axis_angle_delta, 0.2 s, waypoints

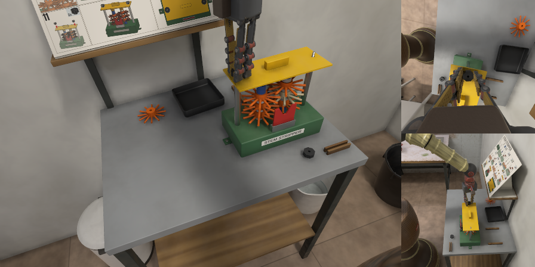R 610 91 240, 0 1 -100, 95 31 0, 26. Base. Camera 125 263 545, 70 -9 -71, -24 -97 -11

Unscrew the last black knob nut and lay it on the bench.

position: 0.0 0.0 0.0; rotation: -0.01 -0.01 1.00 30.0; gripper: 1.8
base: 0.0 0.0 0.0
